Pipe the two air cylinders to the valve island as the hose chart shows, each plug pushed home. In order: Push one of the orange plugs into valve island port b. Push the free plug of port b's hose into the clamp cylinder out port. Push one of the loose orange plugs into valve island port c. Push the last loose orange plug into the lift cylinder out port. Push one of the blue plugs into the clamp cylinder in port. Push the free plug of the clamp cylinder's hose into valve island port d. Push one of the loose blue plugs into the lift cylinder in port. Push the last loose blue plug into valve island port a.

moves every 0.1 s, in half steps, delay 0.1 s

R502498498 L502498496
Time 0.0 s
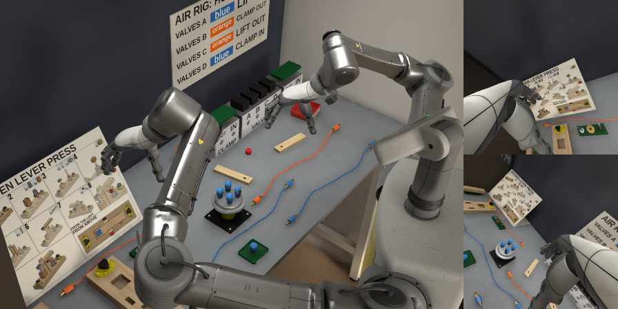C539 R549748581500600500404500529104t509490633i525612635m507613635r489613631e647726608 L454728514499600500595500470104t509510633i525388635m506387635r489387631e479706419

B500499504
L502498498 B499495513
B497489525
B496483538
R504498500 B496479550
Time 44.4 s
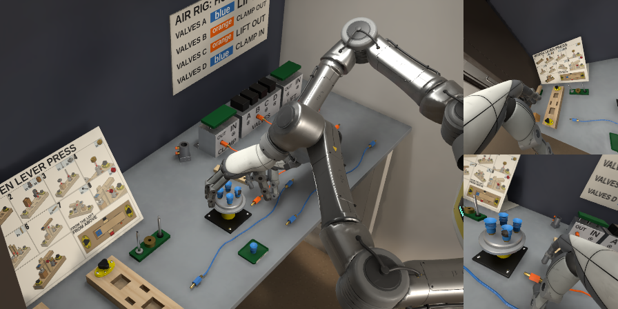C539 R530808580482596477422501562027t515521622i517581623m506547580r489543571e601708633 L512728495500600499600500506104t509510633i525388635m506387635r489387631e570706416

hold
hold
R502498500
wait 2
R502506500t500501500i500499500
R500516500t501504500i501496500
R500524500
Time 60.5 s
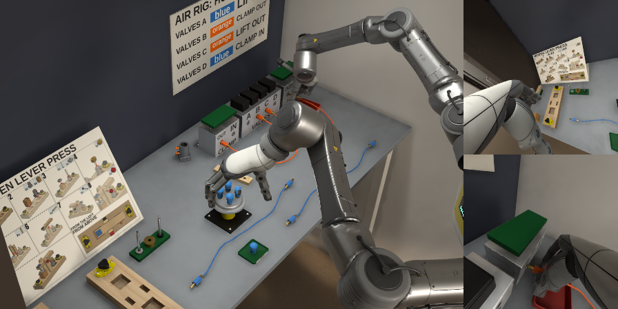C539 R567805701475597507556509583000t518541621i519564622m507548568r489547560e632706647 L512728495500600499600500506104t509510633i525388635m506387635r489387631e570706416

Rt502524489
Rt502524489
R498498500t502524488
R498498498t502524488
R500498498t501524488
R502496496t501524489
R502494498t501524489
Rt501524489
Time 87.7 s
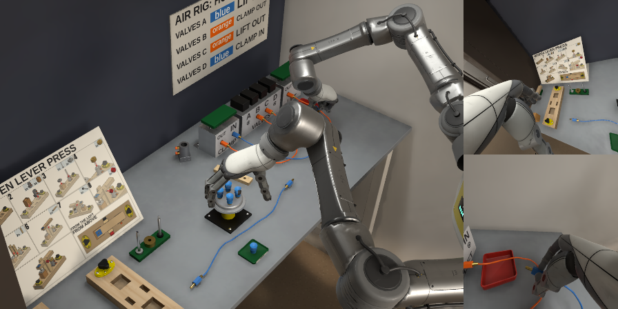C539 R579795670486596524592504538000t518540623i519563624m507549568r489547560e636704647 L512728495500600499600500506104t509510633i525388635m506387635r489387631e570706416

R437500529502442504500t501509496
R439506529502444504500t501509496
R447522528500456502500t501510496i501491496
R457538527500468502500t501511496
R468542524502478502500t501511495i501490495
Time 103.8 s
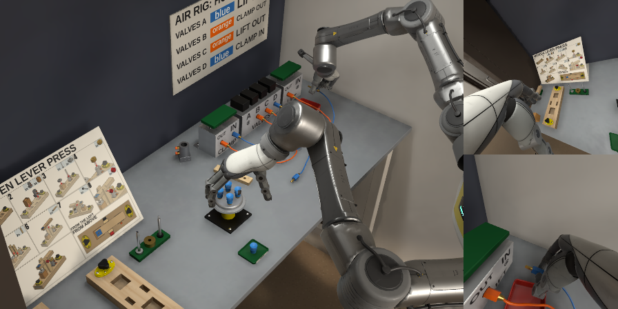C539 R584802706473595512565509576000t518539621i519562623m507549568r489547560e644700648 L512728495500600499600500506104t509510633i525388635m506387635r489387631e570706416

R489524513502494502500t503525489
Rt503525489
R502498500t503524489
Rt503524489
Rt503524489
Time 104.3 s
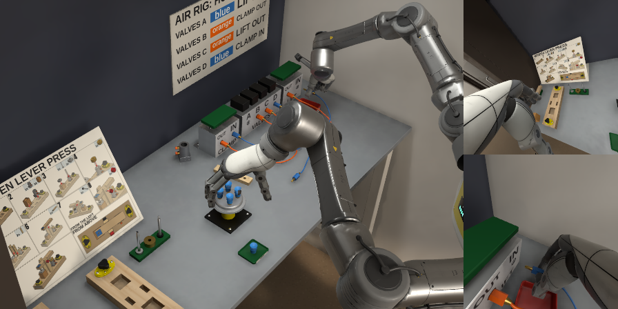C539 R582805708472595512563509577000t518539621i519562623m507549568r489547560e642703648 L512728495500600499600500506104t509510633i525388635m506387635r489387631e570706416

Rt503524489
Rt503524489
R498500502500502502500t503524489
R491506507502506502500t503524489i505477485
R485506512502506502500t503524489
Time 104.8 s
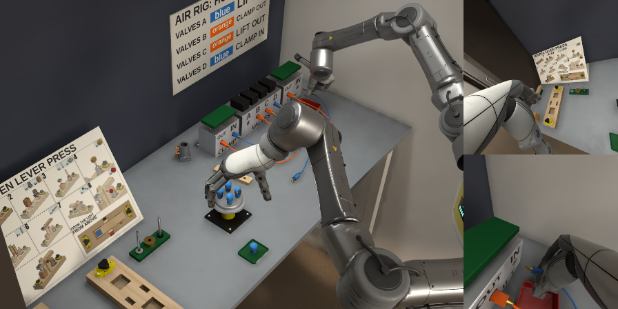C539 R581806709472595513564509576000t518539621i519562623m507549568r489547560e640704648 L512728495500600499600500506104t509510633i525388635m506387635r489387631e570706416

R483502514t503524489
R485498512t503524489
R491496507t503524489e475508497
R493494507t503524489i505476485e477506496
R488494505t503524489e482512498
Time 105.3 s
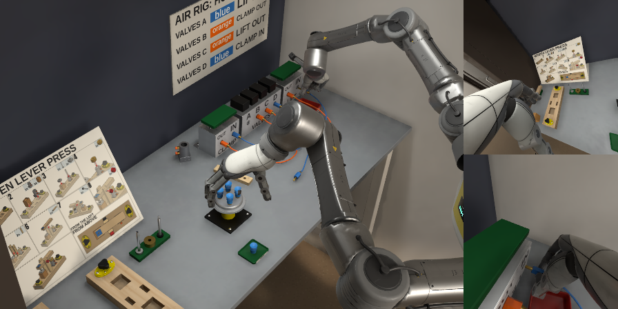C539 R577806713471595514565509575000t518539621i519562623m507549568r489547560e636706648 L512728495500600499600500506104t509510633i525388635m506387635r489387631e570706416

R492498505t503524489
Rt503524489
Rt503524489
Rt503524489
Rt503524489
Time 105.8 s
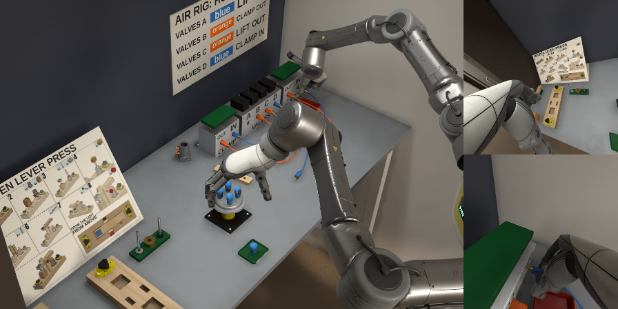C539 R576806713471595514565509575000t518539621i519562623m507549568r489547560e635707648 L512728495500600499600500506104t509510633i525388635m506387635r489387631e570706416

R498496500t503525489
R494496503t503525489
R490496505t503525489
R489496507t503525489
R489496507t503525489
R487498507t503525489
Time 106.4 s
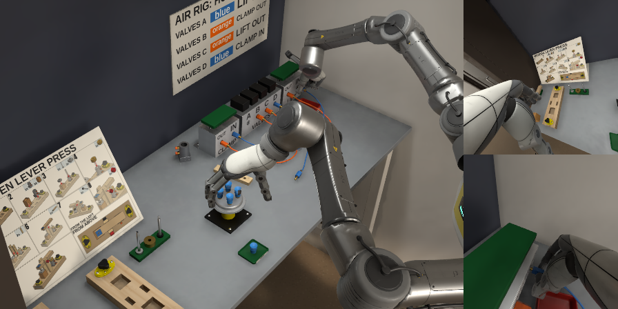C539 R575806715472595514565508575000t518539621i519562623m507549568r489547560e633709647 L512728495500600500600500506104t509510633i525388635m506387635r489387631e570706416

R487498509t503525489
R487500509t503525489
R489498507t503525489
R489498507t502525489
R489500507t502525489
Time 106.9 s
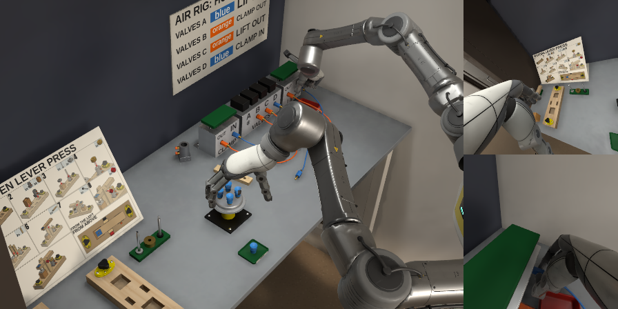C539 R574806715472595514565508575000t518539621i519561623m507549568r489547560e632710647 L513728494500600500600500506104t509510633i525388635m506387635r489387631e570706416

Rt502525489
Rt502525489
Rt502525489
Rt502525489
R494500503t502525489
R504500496t502525489
R505500493t502525489
R505498493t503525489
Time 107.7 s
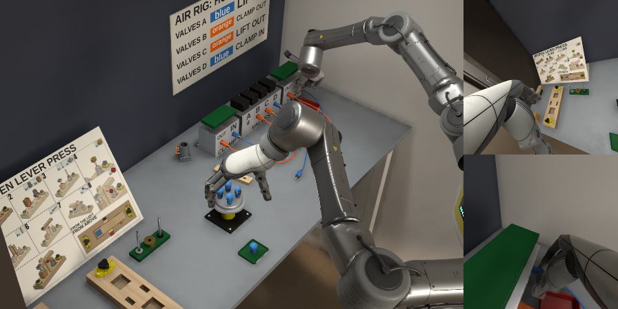C539 R574806715471595514565508575000t518539621i519561623m507549568r489547560e633709647 L512728495500600499600500506104t509510633i525388635m506387635r489387631e570706416

Rt503525489
Rt503525489
Rt503524490i505477486
R502498496t501512496i502488494
Rt500500499i500499500
R502498498t500499500i501500500
Ri500501500
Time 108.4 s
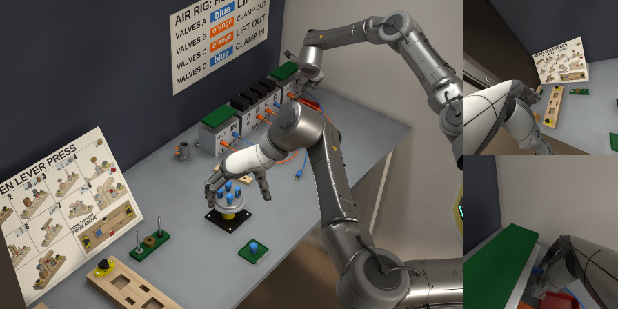C539 R574806715471595514565509575003t517537621i519563623m507549568r489547560e633709647 L512728495500600499600500506104t509510633i525388635m506387635r489387631e570706416

Rt500500499
R504498496t500499500i500501500
R513488489t499495500i499505500m500500501r500499501
R528472479t498490501i498511500m500499506r500498505
R535448468500498500500t498487501i498514500m500498508r501497507
R536424460500492500500t498488501i498512500m500498508r501497507
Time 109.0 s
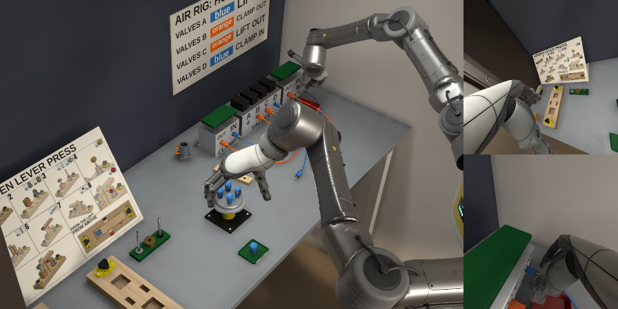C539 R578801711471595514565508576017t516528622i517574624m507548573r489545564e640703648 L512728495500600499600500506104t509510633i525388635m506387635r489387631e570706416

R524426445500476500500m500500506r500499506
R506448429500458498500m500500504
R493470414502446498500t500499500m500500503r500500503
R485484401502442500500
R484492393502444500500
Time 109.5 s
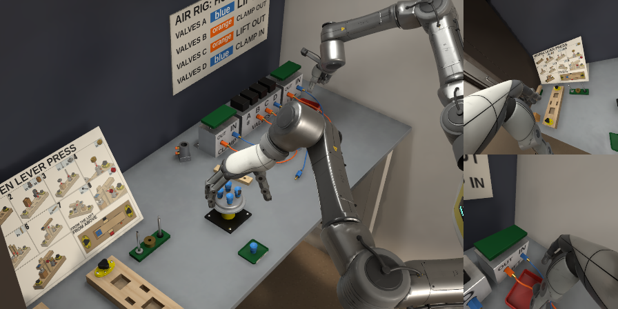C539 R579789691468595504532506595027t515521622i517581624m507547580r489543571e656691646 L512728495500600499600500506104t509510633i525388635m506387635r489387631e570706416

R482496389502444500500
R482498387502444500500
R482498387500444500500
R482498389500446500500e512498499
R484500389502446500500e508502501
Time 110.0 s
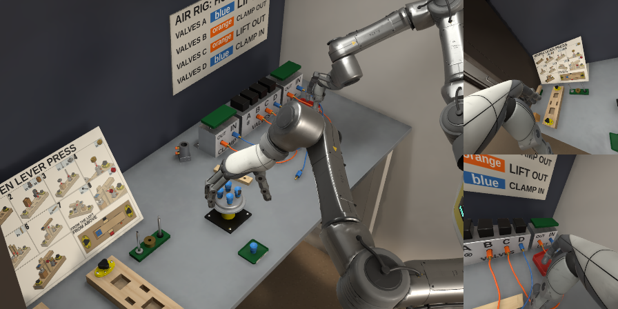C539 R573789661470595491481504598027t515521622i517581624m507547580r490543571e662687644 L512728495500600499600500506104t509510633i525388635m506387635r489387631e570706416

R484500387502444502500
R484500389500444500500
R482500389500444500500
R480500390502446500500
R482508391502446500500
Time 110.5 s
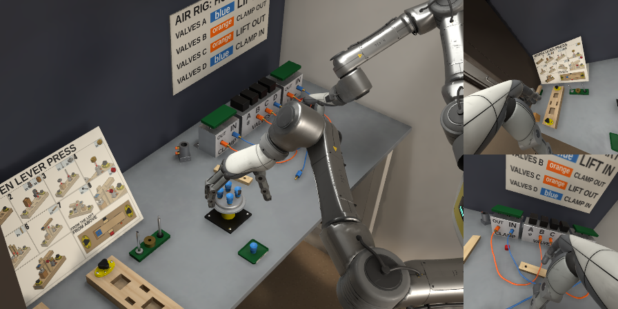C539 R568789631478596480435501576027t515521622i517581624m507547580r490543571e661688644 L512728495500600499600500506104t509510633i525388635m506387635r489387631e570706416

R483522399500448502500
R487544419500456502500
R492566443500468500500
R496572464500478500500
R498560478500486502500
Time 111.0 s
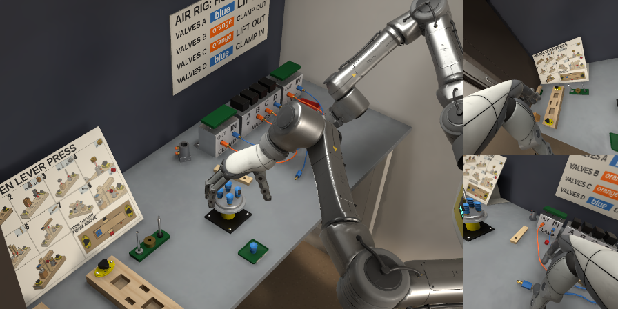C539 R564803612487596475412500548027t515521622i517581624m507547580r490543571e648695647 L512728495500600499600500506104t509510633i525388635m506387635r489387631e570706416

R499536488500492502500
R501512494
R504500498
hold
hold
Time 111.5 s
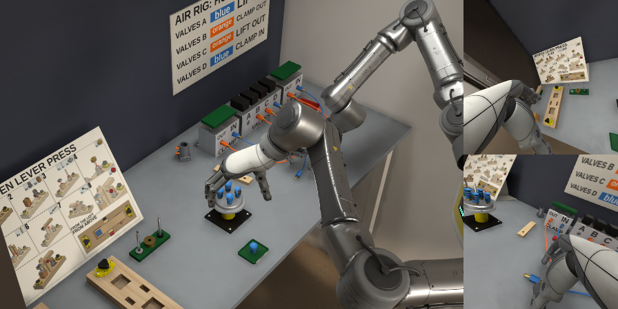C539 R564807610487596474411500545027t515521622i517581624m507547580r490543571e645698647 L512728495500600499600500506104t509510633i525388635m506387635r489387631e570706416

hold
hold
R502498500
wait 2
R504500498
R504508500t501504500i501496500
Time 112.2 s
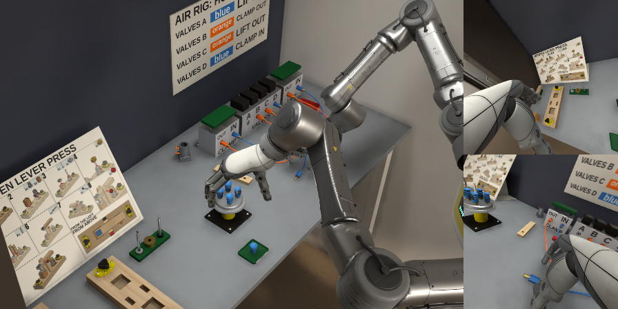C539 R564808611487596474411500545027t515521622i517581624m507547580r490543571e644698647 L512728495500600499600500506104t509510633i525388635m506387635r489387631e570706416

R502518500500498500500t501505500i501495500
R502524500i501495500
R504528500t501504500i501495500
R504526498t500504500i500495500
R502518498t501504500i500495500
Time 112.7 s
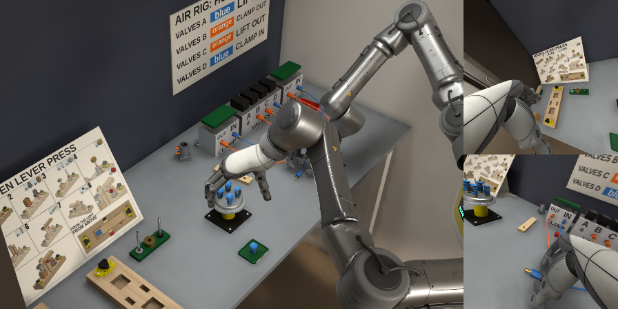C539 R564815611487596474410500544017t516527622i518573624m507547580r490543571e641702648 L512728495500600499600500506104t509510633i525388635m506387635r489387631e570706416

R502510498t501504500i500495500
Rt501505500i501495500
Ri501495500
Rt501505500i501495500
Rt501505500i500495500
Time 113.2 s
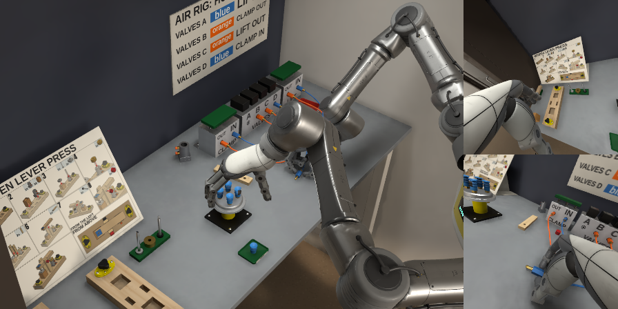C539 R564816611487596474410500544007t517533622i519566624m507547580r490543571e640703648 L512728495500600499600500506104t509510633i525388635m506387635r489387631e570706416

Ri500495500
Rt501504500i500496500
Rt500505498i501495497
Rt501515494i503485491m500500497r500500497
R502496500t502519492i504482489
R502478500t501514495i503488494m500500496r500500497
